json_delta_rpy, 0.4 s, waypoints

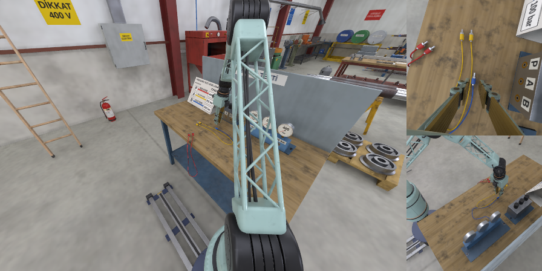R 713 -574 94, 11 1 -99, 11 -99 0, 30. Base. Camera 46 155 716, 60 -50 -62, -65 -76 0

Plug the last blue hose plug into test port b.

{"arm": {"position": {"x": 2.7, "y": 1.6, "z": -2.0}, "rotation": {"roll": 0.0, "pitch": -0.6, "yaw": 0.7}}}
